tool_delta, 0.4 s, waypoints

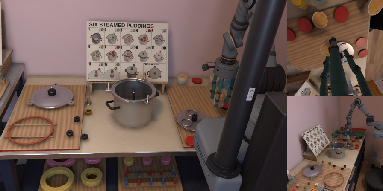R 393 740 1154, 0 100 0, 56 0 -83, 62. Base. Camera 864, 4 54 84, 100 -7 0

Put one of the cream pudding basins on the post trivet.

R462477402500500500498 B500500500
